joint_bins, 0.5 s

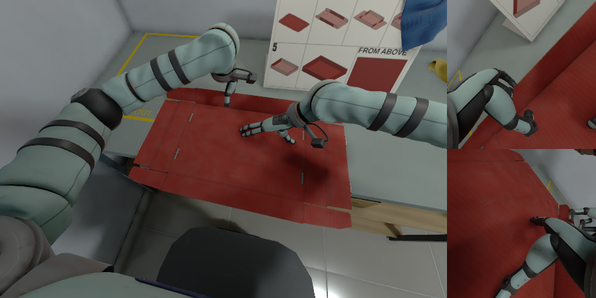R joints 82 53 -75 104 107 -53 -11, 483 -42 775, 1 -1 -100, 4 100 -1, 81, tips 13 -32 88, 21 117 86, 4 127 87. L joints 76 40 -49 95 90 -113 95, 576 92 824, -27 1 -96, -96 3 27, 31, tips 13 -12 91, 12 -75 93, 3 -36 52. Torso joints 147. Base. Head 12 48. Camera 198 17 1236, 44 14 -89, 20 -98 -5

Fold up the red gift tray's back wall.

128 128 128 127 128 128 127 254 128 128 128 128 128 128 128 128 128 124 134 126 145 122 127 140 50 128 128 128 128 128 128 128 128 128 128 128 128 128 128 128
